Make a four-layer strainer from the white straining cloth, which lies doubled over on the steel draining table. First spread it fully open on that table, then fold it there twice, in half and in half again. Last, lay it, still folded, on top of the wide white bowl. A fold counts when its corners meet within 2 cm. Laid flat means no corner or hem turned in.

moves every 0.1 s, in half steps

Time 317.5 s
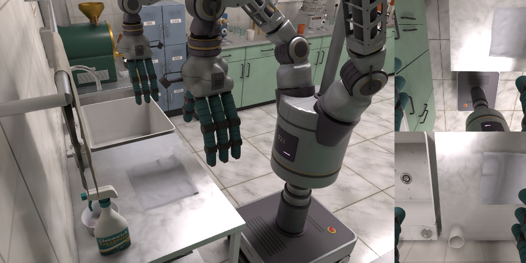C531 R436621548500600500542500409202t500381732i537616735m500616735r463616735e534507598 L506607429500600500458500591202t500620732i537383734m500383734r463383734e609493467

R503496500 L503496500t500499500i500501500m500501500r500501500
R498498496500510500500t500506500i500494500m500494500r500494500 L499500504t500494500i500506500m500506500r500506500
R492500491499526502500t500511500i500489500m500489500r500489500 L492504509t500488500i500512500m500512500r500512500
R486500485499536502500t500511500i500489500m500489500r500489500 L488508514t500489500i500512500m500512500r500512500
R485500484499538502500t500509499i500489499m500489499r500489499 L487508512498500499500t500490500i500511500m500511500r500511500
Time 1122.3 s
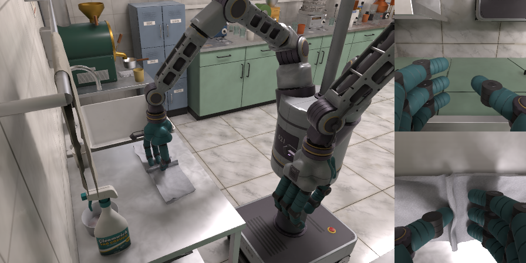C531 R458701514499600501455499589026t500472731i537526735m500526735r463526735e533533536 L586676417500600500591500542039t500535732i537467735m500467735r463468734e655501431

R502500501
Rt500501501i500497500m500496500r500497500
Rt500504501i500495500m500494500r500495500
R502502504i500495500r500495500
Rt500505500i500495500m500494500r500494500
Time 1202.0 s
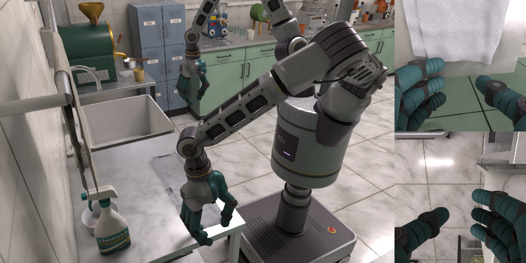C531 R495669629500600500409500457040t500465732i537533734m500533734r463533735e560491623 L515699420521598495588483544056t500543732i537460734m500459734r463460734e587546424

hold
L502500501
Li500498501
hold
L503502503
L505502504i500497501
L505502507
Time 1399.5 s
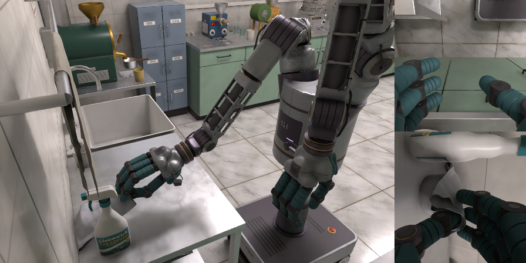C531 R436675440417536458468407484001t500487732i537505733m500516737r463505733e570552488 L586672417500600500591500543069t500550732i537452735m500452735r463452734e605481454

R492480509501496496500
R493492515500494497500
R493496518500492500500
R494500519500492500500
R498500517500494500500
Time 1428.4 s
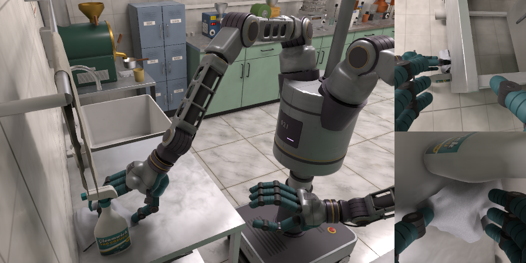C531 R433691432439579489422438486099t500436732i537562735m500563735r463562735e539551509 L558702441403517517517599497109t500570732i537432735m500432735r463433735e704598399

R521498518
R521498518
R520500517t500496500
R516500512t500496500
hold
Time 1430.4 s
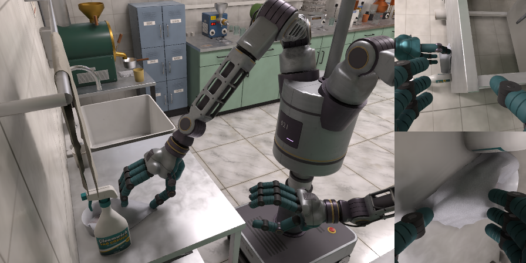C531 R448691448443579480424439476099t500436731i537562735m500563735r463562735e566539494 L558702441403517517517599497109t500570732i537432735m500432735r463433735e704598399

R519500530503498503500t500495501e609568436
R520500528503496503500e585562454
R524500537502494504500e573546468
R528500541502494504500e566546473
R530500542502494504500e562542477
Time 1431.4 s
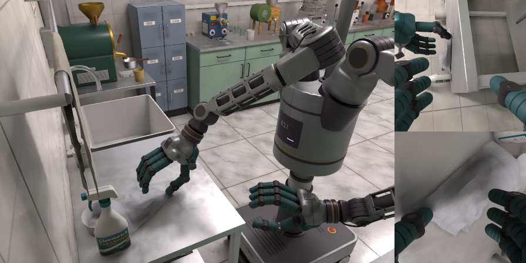C531 R462691465444579474429438467101t500434732i537562735m500563735r463562735e601559479 L558702441403517517517599497109t500570732i537432735m500432735r463433735e704598399

R511500518500498500500
hold
R500502503t500498500
hold
hold
Rt500498500
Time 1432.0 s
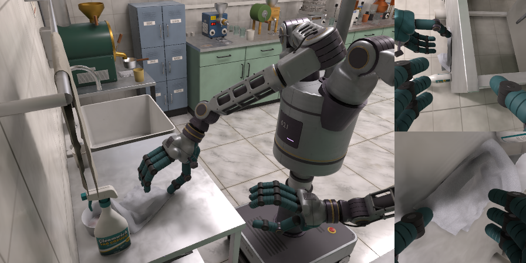C531 R463691466445579474428439467101t500434732i537562735m500563735r463562735e602560478 L558702441403517517517599497109t500570732i537432735m500432735r463433735e704598399

hold
R502500504
R508500518 L508488494499494489500
R518500534500498500500 L516480485498488475500e545448510
R524498542500496500500 L521472481498488469500e553436515
R523498541499496502500 L522472484498488469500e557446520
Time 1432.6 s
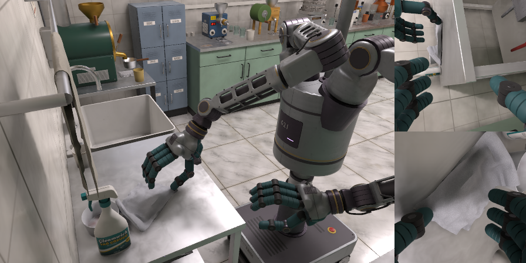C531 R466691472445579473429439465101t500434732i537562735m500563735r463562735e605561478 L561700437406534510534594498109t500570732i537432735m500432735r463433735e712590401

R518500534499496502500 L520470486500488473500e531444511
R516502530500496500500 L519472490500490476500
R512500526 L516472488500490476500
R510500525500498500500 L516474485498490472500
R512498523t500498500 L519470482498488469500
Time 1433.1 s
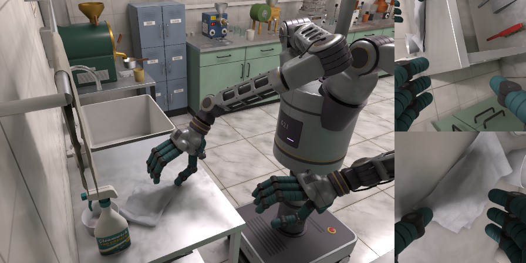C531 R470691478445579471430438464101t500434732i537562735m500563735r463562735e608565477 L566694432417556500556583503109t500570732i537432735m500432735r463433735e706565397

R511498518500498500500 L520468480496488468500
R509498514 L523466480498486466500
R503496508 L522464477500486466500
R502490504 L522462477503486466500
R500482503 L524460476505484464500
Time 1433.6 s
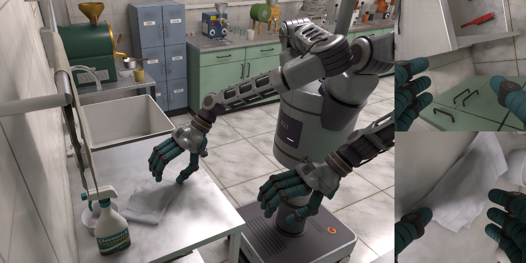C531 R471690480446579471431438463102t500433732i537562735m500563735r463562735e609565477 L573687426437578492577563512109t500570732i537432735m500432735r463433735e677527398

R500474503t500500501 L524458476505484464500e394360561
R500470503t500501501 L521458479503484466500e407378568
R502470504t500503500i500497500m500497500r500497500 L521462481503486469500t500497500i500503500m500503500r500503500e414396568
R502472507t500508500i500495500m500492500r500495500 L515468486505488473500t500495500i500505500m500505500r500505500e422418559
R504478511501500498500t500511500m500495500 L510476488504492477500e429438552
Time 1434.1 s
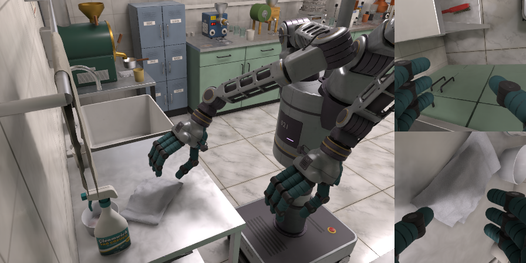C531 R471684481446579471430438463093t500437732i537559735m500558735r463559735e610559478 L580679422461591490588541525104t500567732i537435735m500435735r463436735e658499414

R507480514t500505500i500495500m500495500r500495500 L508482491504492480500t500495500i500505500m500505500r500504500
R507482519501500498500t500505500i500495500m500495500r500495500 L507484492504494483500t500498500i500501500m500501500r500501500
R509484526501500496500t500502499i500498499m500497499r500498499 L504484493505494485500t500494500i500503500m500503500r500503500
R509486529t500506499i500497499m500497499r500497499 L507488495503496487500t500498500i500501500m500501500r500501500
R508486528501502496500t500501500i500499500m500499500r500499500 L505488494502496486500t500499500
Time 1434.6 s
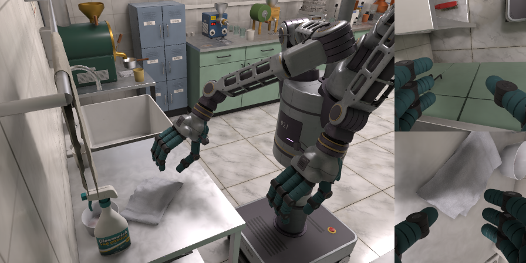C531 R473680487447580472429440462081t500445732i537554734m500553734r463554734e610555478 L582676420472596493591528531095t500562732i537439735m500439735r463439735e645488425

R508486531t500503500i500498500m500498500r500498500 L505490497503496487500
R509486532503502497500t500499500i500499500m500499500 L504490495502494489500
R511486536503502497500r500499500 L504492495501496490500
R512486535501500496500 L504494498502496489500
R512488535502500494500 L505494497502496489500
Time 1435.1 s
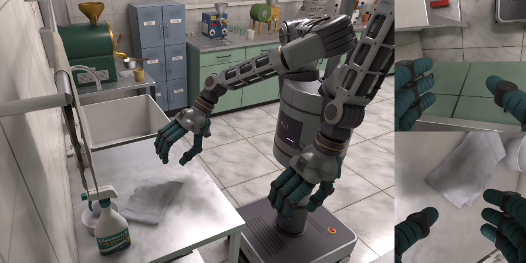C531 R476677495449582474427443462080t500444732i537553734m500552734r463553734e609550479 L583674419481598496592520535096t500563732i537439735m500439735r463439735e631482436

R513488543502502494500 L503492497501496487500
R515484553504502493500 L505492497501496487500
R520482562504502493500 L505492497501496487500
R522480569504502493500 L505492497502496486500e410506557
R527478585505502488500 L507494498503494484500e405512561
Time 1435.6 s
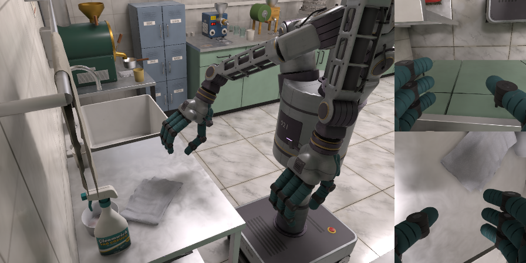C531 R481673510453585477424448462080t500444732i537553734m500552734r463553734e606544481 L585673418490599498592510539096t500563732i537439735m500439735r463439735e613480449

R530476597506504487500 L505494497503494484500
R530476603506504487500 L504494498503496484500
R527480587505504488500e463476513 L504494498502496486500
R518488550e478488507
hold
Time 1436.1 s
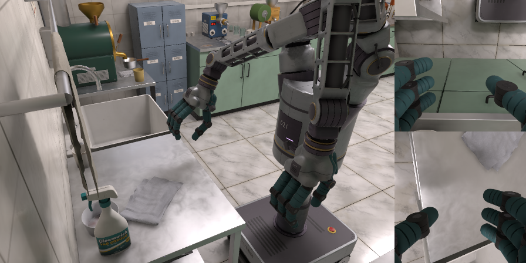C531 R488669529460589480419455462080t500444732i537553734m500552734r463553734e598537484 L586672417500600501590500543096t500563732i537439735m500439735r463439735e597482460

R502498501
L503498503
R499496504
hold
R499498504 L502496504
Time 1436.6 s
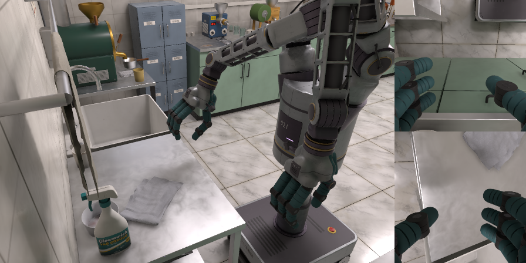C531 R487669529460590481418456462080t500444732i537553734m500552734r463553734e597536484 L586672417500600500590500543096t500563732i537439735m500439735r463439735e597482461

R497498503 L502496504
hold
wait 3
R502498504
R502500504498502499500
R505502504497506497500
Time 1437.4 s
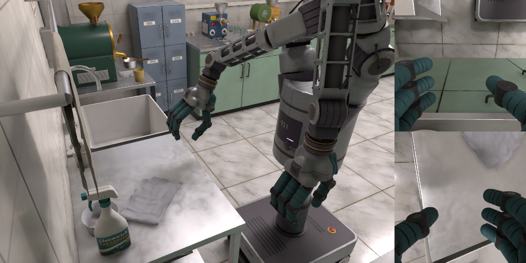C531 R487670529461590481418456463080t500444732i537553734m500552734r463553734e597536485 L586672417500600500590500543096t500563732i537439735m500439735r463439735e597482461

R505502504495508496500
R506502505494510495500
R508504507492514493500e477478512
R508506507494516492500e477472514
R510508506492516491500e471472518
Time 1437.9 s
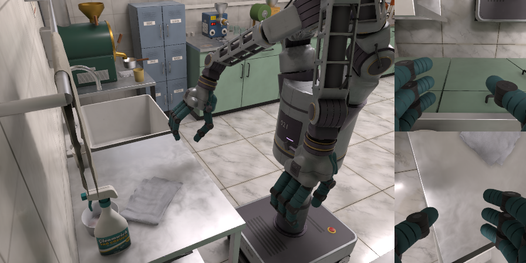C531 R489672530463591481412459476080t500444732i537553734m500552734r463553734e593532487 L586672417500600500590500543096t500563732i537439735m500439735r463439735e597482461

R512508505492518488500e467470519
R516510503491518486500e463466524
R518512500490518484500e459464526
R524516500492518482500e458464530 L503496503
R528514492490516481500e456460533
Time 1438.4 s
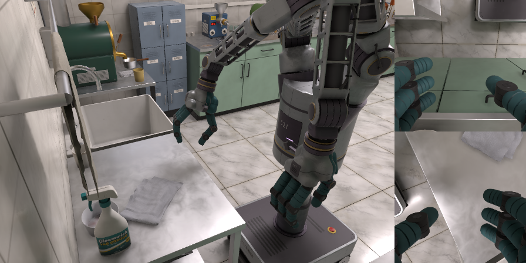C531 R494676529472594479405471495080t500444732i537553734m500552734r463553734e584523493 L586672417500600500590500543096t500563732i537439735m500439735r463439735e597482461

R535516488493514478500e453460539
R541514483493510475500e449456543
R542512479494504473500e445456548
R545510476495498472500e441460552
R545506473497494473500e443460556
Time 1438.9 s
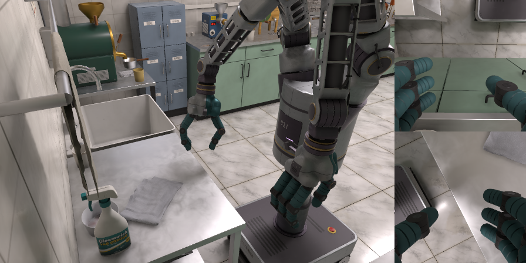C531 R505681523492597475400492501080t500444732i537553734m500552734r463553734e572511505 L586672417500600500590500543096t500563732i537439735m500439735r463439735e597482461

R542498473498492475500e446460559 L500496503
R536490473498488477500e448464560
R530488478499484480500e449468559
R524486481499482483500e450474557
R519486484500482484500e452480556
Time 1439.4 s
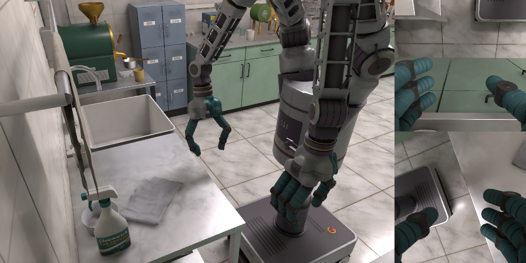C531 R514679516512596475401510489080t500444732i537553734m500552734r463553735e561501520 L586672417500600500590500543096t500563732i537439735m500439735r463439735e597482461

R515486489501480487500e455484551
R511488494502476489500e457490547
R505488497504474493500e459494544
R498492499504472495500e462498538
R494496500503472497500e463502534
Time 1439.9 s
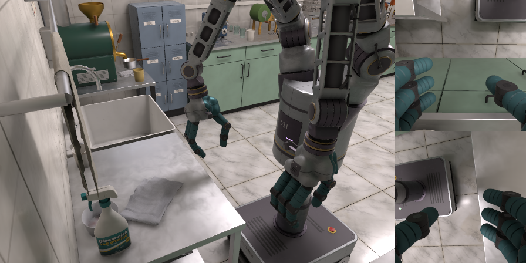C531 R516677514524596483407517468080t500444732i537553734m500552734r463553734e551497532 L586672417500600500590500543096t500563732i537439735m500439735r463439735e597482461

R490498502504472498500e465506531
R485498503504472501500e468506531
R477496502505472504500e471506528
R472494502503474505500e472506526
R466494500502476507500e472506526
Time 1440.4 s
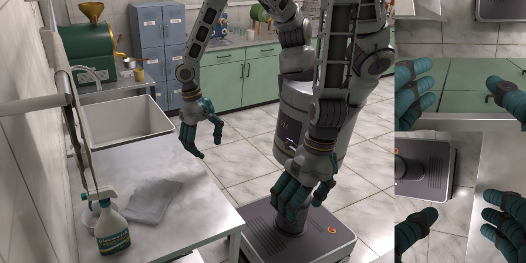C531 R510677514525597493418517446080t500444732i537553734m500552734r463553734e544497540 L586672417500600500590500543096t500563732i537439735m500439735r463439735e597482461

R463494497501476508500e475506526
R459492496502478510500e476506524
R454488495501480511500e479506524
R451486492499480513500e480504523
R453486493499482513500e480506523
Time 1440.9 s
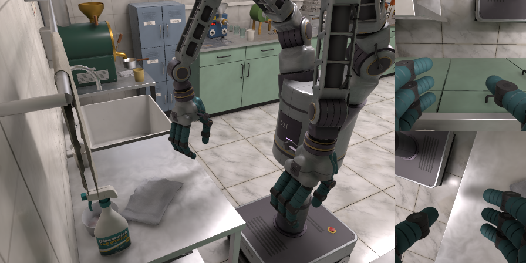C531 R498675512517599499429512430080t500444732i537553734m500552734r463553734e539498547 L586672417500600500590500543096t500563732i537439735m500439735r463439735e597482461

R453486491499484513500e482506521
R454486492499486513500e484506518
R454484489498486511500e486506517
R458484490498488511500e487506515
R461484493498490511500e488504514
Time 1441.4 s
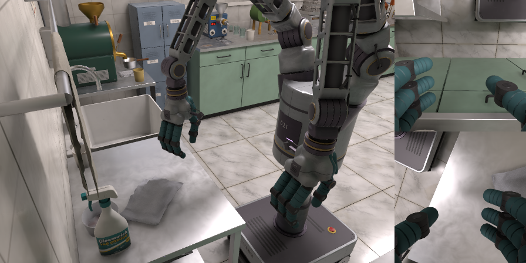C531 R485672509507600501438505422080t500444732i537553734m500552734r463553734e535498552 L586672417500600500590500543096t500563732i537439735m500439735r463439735e597482461

R467484492499492510500e488504511
R471486494498492509500e489506509
R474490493498494509500e492506506
R479490497499496507500e493506505
R486490498499498504500
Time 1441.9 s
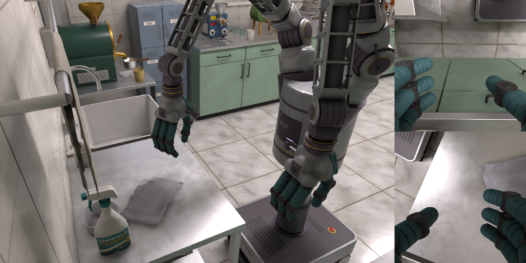C531 R478669507501600500442501418080t500444732i537553734m500552734r463553734e534498555 L586672417500600500590500543096t500563732i537439735m500439735r463439735e597482461

R494494500
R499496502499498502500
hold
hold
hold
hold
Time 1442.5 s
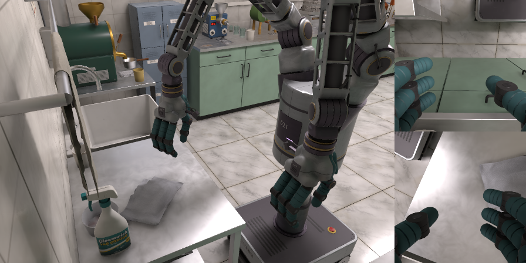C531 R477669507500600500443500418080t500444732i537553734m500552734r463553735e534498556 L586672417500600500590500543096t500563732i537439735m500439735r463439735e597482461

hold
R504498501
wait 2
R500496503
hold
R498502499500498500500t500496500i500504500m500505500r500504500
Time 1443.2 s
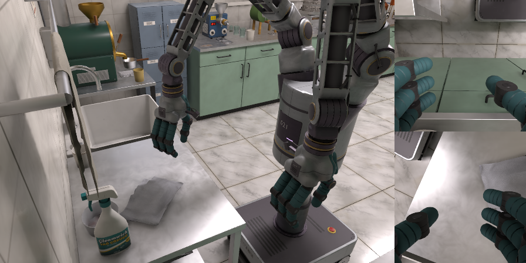C531 R477669507500600500443500418080t500444732i537553734m500552734r463553735e534498556 L586672417500600500590500543096t500563732i537439735m500439735r463439735e597482461

R494516489503492500500t500491500i500510500m500510500r500510500
R490532481505486497500t500486500i500514500m500515500r500515500
R487538478505484497500
R487536478504484498500
R489532480503486500500r500502500
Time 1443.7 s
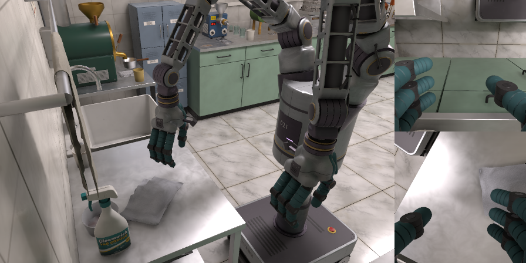C531 R475677502503600504453505412108t500431732i537567734m500567734r463567735e529508549 L586672417500600500590500543096t500563732i537439735m500439735r463439735e597482461

R490532484503488500500
R490530484502490501500i500501500
R492530485502490501500
R493528486502492501500
R494528489500494500500
